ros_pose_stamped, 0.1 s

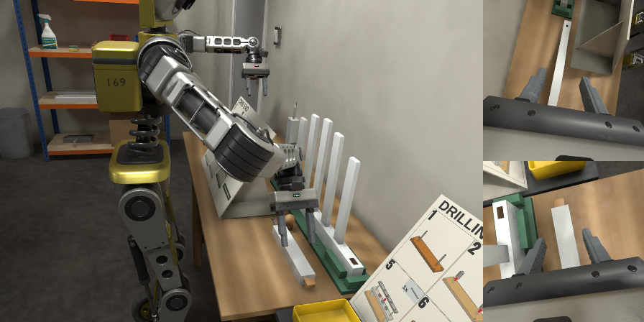R 353 -381 71, 2 -56 -83, -100 -3 0, 60. L 425 338 256, 1 -58 -82, -100 -1 0, 56. Base. Camera 43 -1019 588, 22 88 -41, 98 -21 5
right_pose: {position: {x: 0.3528, y: -0.3814, z: 0.0706}, orientation: {x: 0.686, y: -0.665, z: 0.214, w: 0.204}}
right_gripper: {position: 0.0600}
left_pose: {position: {x: 0.4251, y: 0.3385, z: 0.2558}, orientation: {x: 0.678, y: -0.670, z: 0.215, w: 0.213}}
left_gripper: {position: 0.0557}
base: {forward: 0.0000, left: 0.0000, turn_left: 0.000}

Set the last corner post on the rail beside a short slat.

right_pose: {position: {x: 0.3527, y: -0.3830, z: 0.0601}, orientation: {x: 0.686, y: -0.665, z: 0.214, w: 0.203}}
right_gripper: {position: 0.0630}
left_pose: {position: {x: 0.4254, y: 0.3383, z: 0.2559}, orientation: {x: 0.678, y: -0.670, z: 0.215, w: 0.213}}
base: {forward: -0.0001, left: 0.0000, turn_left: 0.000}
